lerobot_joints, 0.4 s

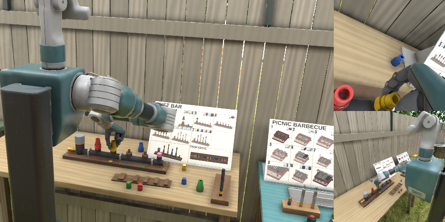R joints 61 25 -89 102 26 -93 103, 528 -15 85, 1 0 -100, 91 -41 0, 23, tips 17 26 124, 24 62 125, 10 64 126, -10 43 56, -22 42 50. Torso joints 819. Base. Camera -869 -568 745, 93 20 -30, 22 -97 5
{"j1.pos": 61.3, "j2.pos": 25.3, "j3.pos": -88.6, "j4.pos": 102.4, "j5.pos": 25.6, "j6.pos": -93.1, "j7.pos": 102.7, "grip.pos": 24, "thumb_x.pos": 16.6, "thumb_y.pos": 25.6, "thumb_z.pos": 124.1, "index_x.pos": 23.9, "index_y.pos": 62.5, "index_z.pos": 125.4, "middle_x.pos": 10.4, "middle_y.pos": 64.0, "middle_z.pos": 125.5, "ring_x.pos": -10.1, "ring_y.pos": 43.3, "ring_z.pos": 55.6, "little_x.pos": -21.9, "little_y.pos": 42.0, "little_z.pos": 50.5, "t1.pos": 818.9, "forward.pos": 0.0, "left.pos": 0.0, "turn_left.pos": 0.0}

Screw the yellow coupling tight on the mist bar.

{"j1.pos": 59.7, "j2.pos": 21.4, "j3.pos": -85.9, "j4.pos": 99.0, "j5.pos": 26.4, "j6.pos": -101.2, "j7.pos": 109.8, "grip.pos": 8, "thumb_x.pos": 21.4, "thumb_y.pos": 57.8, "thumb_z.pos": 112.0, "index_x.pos": 22.0, "index_y.pos": 48.8, "index_z.pos": 120.8, "middle_x.pos": 5.4, "middle_y.pos": 42.0, "middle_z.pos": 114.5, "ring_x.pos": -10.2, "ring_y.pos": 43.6, "ring_z.pos": 55.4, "little_x.pos": -21.5, "little_y.pos": 42.0, "little_z.pos": 50.4, "t1.pos": 819.0, "forward.pos": 0.0, "left.pos": 0.1, "turn_left.pos": 0.0}
